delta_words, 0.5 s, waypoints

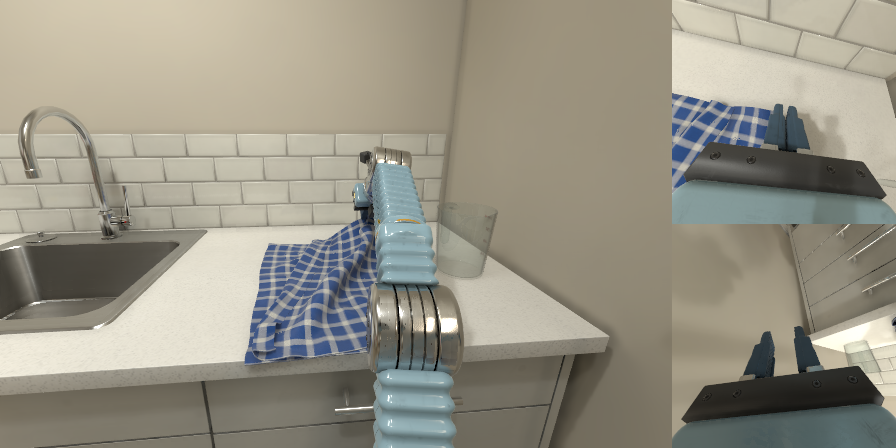R 321 213 74, 32 76 56, -87 0 50, 30. L 80 194 736, -9 61 78, 99 0 12, 6. Camera 1203, 0 29 96, 100 0 0

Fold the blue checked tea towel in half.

L right 0 close 6
